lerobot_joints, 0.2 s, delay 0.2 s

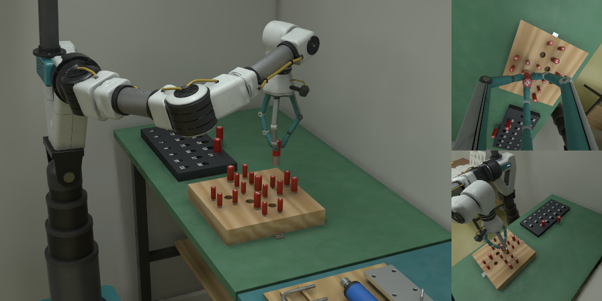R joints 110 70 -91 92 -84 105 31, 497 -398 1048, -1 0 -100, -99 15 1, 16, tips 0 -13 198, 13 8 199, -13 7 199. Torso joints 317. Base. Camera -356 -1986 1819, 37 84 -40, 91 -41 0
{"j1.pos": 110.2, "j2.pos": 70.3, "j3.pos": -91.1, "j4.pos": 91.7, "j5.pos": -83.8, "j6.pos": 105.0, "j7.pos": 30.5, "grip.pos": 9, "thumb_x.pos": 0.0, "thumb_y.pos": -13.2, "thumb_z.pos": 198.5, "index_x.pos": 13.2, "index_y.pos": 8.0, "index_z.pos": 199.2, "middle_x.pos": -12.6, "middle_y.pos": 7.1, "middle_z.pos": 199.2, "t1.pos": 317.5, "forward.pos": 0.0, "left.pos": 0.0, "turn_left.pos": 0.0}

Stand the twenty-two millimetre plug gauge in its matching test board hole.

{"j1.pos": 105.9, "j2.pos": 80.5, "j3.pos": -91.9, "j4.pos": 95.6, "j5.pos": -87.0, "j6.pos": 101.4, "j7.pos": 17.1, "grip.pos": 1, "thumb_x.pos": 0.0, "thumb_y.pos": 0.9, "thumb_z.pos": 193.6, "index_x.pos": -8.0, "index_y.pos": -3.7, "index_z.pos": 190.3, "middle_x.pos": 9.3, "middle_y.pos": -4.7, "middle_z.pos": 189.3, "t1.pos": 317.5, "forward.pos": 0.0, "left.pos": 0.1, "turn_left.pos": 0.0}
